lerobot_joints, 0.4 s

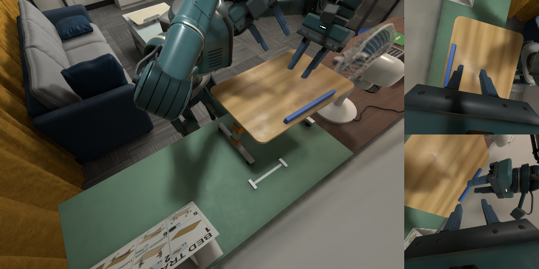R joints 124 41 -59 125 -77 103 -36, 329 -109 447, 63 21 -74, 58 50 64, 44. L joints 101 8 -62 78 -70 101 -33, 410 -67 361, -14 -37 -92, -93 38 -1, 38. Torso joints 355. Base. Camera 445 -571 697, -34 43 -83, 82 57 -4
{"right_j1.pos": 124.1, "right_j2.pos": 41.2, "right_j3.pos": -59.1, "right_j4.pos": 124.7, "right_j5.pos": -77.1, "right_j6.pos": 102.6, "right_j7.pos": -35.6, "right_grip.pos": 40, "left_j1.pos": 100.9, "left_j2.pos": 7.8, "left_j3.pos": -62.4, "left_j4.pos": 78.2, "left_j5.pos": -70.2, "left_j6.pos": 100.9, "left_j7.pos": -32.7, "left_grip.pos": 34, "t1.pos": 355.0, "forward.pos": 0.0, "left.pos": 0.0, "turn_left.pos": 0.0}

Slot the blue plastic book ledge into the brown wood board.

{"done": true}
